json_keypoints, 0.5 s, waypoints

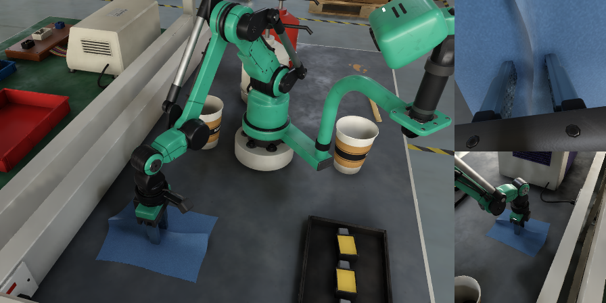R 321 111 13, 0 0 -100, 71 70 0, 27. Camera 442 575 587, -39 -67 -63, -86 50 1
{"arm": {"points": [321.4, 111.4, 133.1, 304.7, 94.8, 13.1, 338.2, 128.0, 13.1]}}

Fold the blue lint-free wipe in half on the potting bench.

{"arm": {"points": [321.4, 111.4, 131.6, 310.0, 99.8, 11.6, 332.7, 123.0, 11.6]}}
